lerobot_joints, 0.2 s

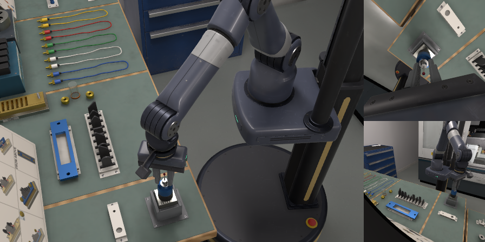R joints -46 42 72 0 65 151, 418 376 144, 0 0 -100, 97 -26 0, 21. Torso joints 510. Base. Camera 413 985 1054, -4 -66 -75, -100 7 0
{"j1.pos": -46.3, "j2.pos": 42.4, "j3.pos": 72.0, "j4.pos": 0.1, "j5.pos": 65.3, "j6.pos": 151.2, "grip.pos": 19, "t1.pos": 510.2, "forward.pos": 0.0, "left.pos": 0.0, "turn_left.pos": 0.0}

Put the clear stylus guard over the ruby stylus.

{"j1.pos": -46.3, "j2.pos": 41.6, "j3.pos": 71.3, "j4.pos": 0.2, "j5.pos": 66.9, "j6.pos": 151.2, "grip.pos": 43, "t1.pos": 510.2, "forward.pos": -0.1, "left.pos": 0.0, "turn_left.pos": 0.0}
